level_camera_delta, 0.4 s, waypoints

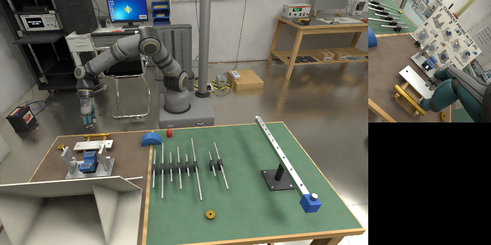R -417 538 726, -1 100 0, 5 0 -100, 30, tips 13 18 104, 18 61 105, 4 61 105. Base. Camera 637, -1 60 80, 100 2 0

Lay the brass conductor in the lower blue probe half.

R499508503500497499501t500501500i500500500m500500500 B500500500
